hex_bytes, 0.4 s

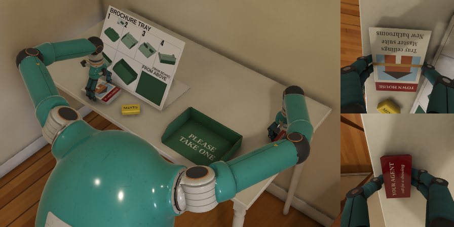R 422 1348 1206, 0 100 0, -77 0 64, 48, tips 0 -33 145, 12 32 146, -12 32 147. L -303 1351 1502, 0 100 0, 56 0 83, 94, tips 0 57 146, 12 -54 147, -12 -54 146. Base. Camera 1369, 0 70 71, 100 0 0

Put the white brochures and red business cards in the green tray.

80C7F752F7FE7F97C5BD78008008008008008008008008007AF7FD51C8007E27EA601800800800800800800800800800800800800
